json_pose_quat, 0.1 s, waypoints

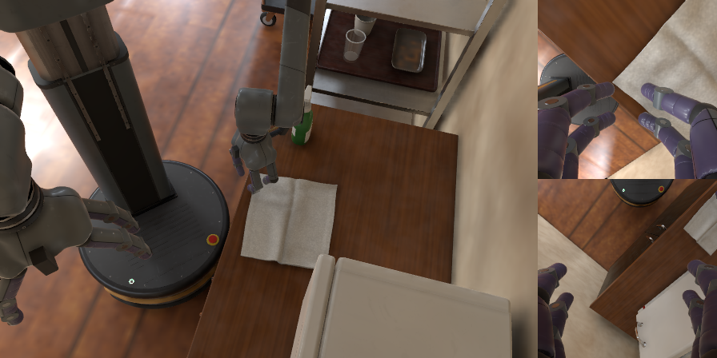R 561 -139 444, 0 0 -100, 0 100 0, 151, tips 22 -87 176, 22 87 176, -22 87 176, -22 -87 176. L 341 257 43, 0 0 -100, 100 0 0, 33, tips 22 26 176, 22 -26 176, -22 -25 176, -22 25 176. Camera 856 -35 1024, -43 28 -86, 51 86 3
{"right": {"position": [0.561, -0.139, 0.444], "rotation": [0.000, 0.000, -1.000, 0.000], "gripper": 0.151, "thumb": [0.022, -0.087, 0.176], "index": [0.022, 0.087, 0.176], "middle": [-0.022, 0.087, 0.176], "ring": [-0.022, -0.087, 0.176]}, "left": {"position": [0.341, 0.257, 0.043], "rotation": [0.001, 0.707, 0.707, 0.000], "gripper": 0.033, "thumb": [0.022, 0.026, 0.176], "index": [0.022, -0.026, 0.176], "middle": [-0.022, -0.025, 0.176], "ring": [-0.022, 0.025, 0.176]}}

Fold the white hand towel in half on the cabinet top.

{"left": {"position": [0.351, 0.252, 0.064], "rotation": [0.002, 0.677, 0.736, 0.005]}}
